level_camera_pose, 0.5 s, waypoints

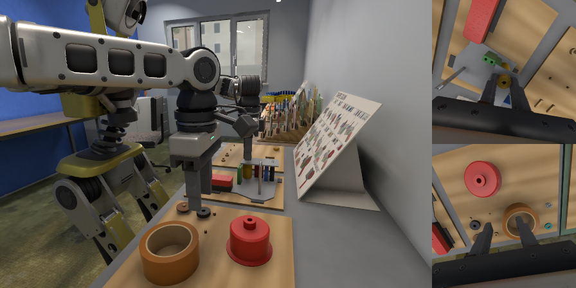R -32 200 341, 0 100 0, -29 0 -96, 44. L 93 238 644, -1 100 0, 4 0 100, 25. Base. Camera 323, -1 30 95, 100 2 0
R492550335500600500471500404044 L523559411499600500504500600025 B500500500

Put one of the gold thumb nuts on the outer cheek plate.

L524560411500600501591500541000
